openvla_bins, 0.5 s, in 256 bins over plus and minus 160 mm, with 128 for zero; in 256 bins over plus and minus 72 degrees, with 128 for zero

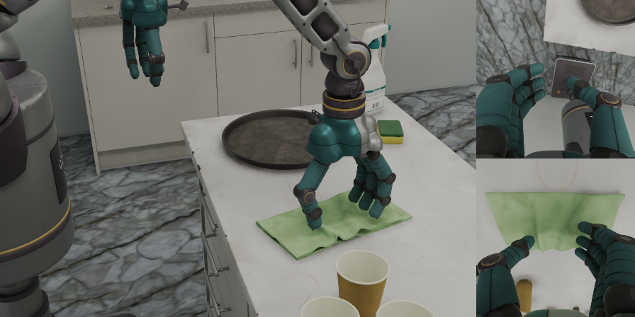R 223 108 1314, 6 87 49, 88 -27 39, 103, tips 0 -67 231, 37 64 234, 0 64 234, -37 65 234. L -245 -244 1697, 3 88 48, 39 43 -82, 52, tips 0 42 232, 37 -39 235, 0 -38 234, -37 -39 235. Camera 783, -3 -88 -48

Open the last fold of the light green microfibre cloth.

129 141 135 128 128 128 131 128 128 128 128 128 128 128 128 128 128 128 128 128 128 128 128 128 128 65 128 128 128 128 128 128 128 128 128 128 128 128
